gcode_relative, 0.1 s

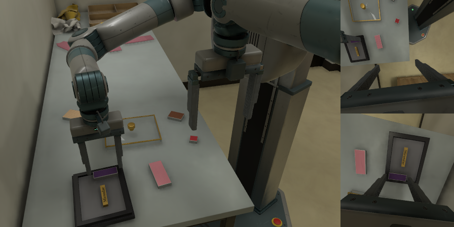R 598 -37 856, 0 0 -100, 94 -34 0, 77. L 386 186 1060, 0 0 -100, -94 34 0, 128. Base. Camera 820 553 1465, -50 -64 -58, -79 61 0

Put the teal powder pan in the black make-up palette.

T1 G91 G1 X-4.4 Y-9.8 Z5.5 A0.0 B0.0 C1.2 S80.5
